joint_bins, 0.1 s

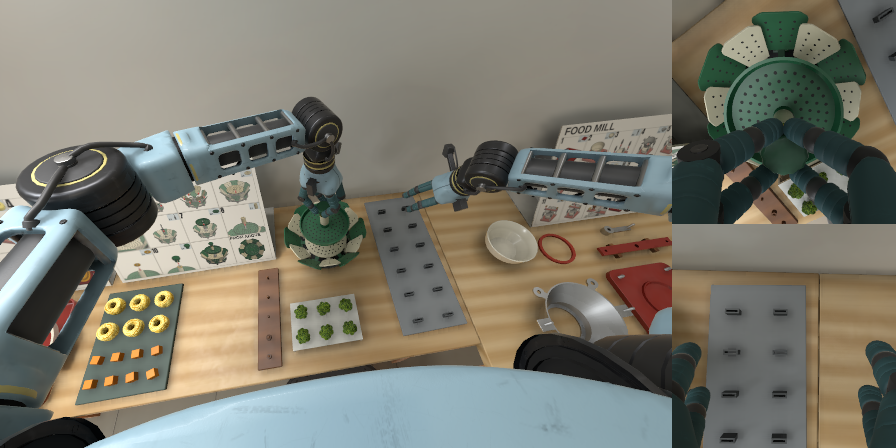R joints 99 73 -123 115 -120 49 -37, 495 -320 174, 42 2 -91, 4 -100 0, 112, tips 18 -66 131, 19 65 131, -19 65 132, -19 -65 131. L joints 83 4 -95 70 -93 82 -57, 491 -38 202, -1 -1 -100, -54 -84 1, 0, tips 19 7 129, 19 -8 130, -19 -12 130, -19 12 130. Torso joints 831. Base. Head -9 57. Camera 124 -13 697, 53 -8 -84, -15 -99 0

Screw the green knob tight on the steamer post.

128 128 128 128 128 128 128 255 128 128 128 128 128 128 128 128 128 128 128 128 128 128 128 128 128 128 128 0 128 128 129 128 128 128 128 129 128 128 127 128 128 128 128 128 128 128
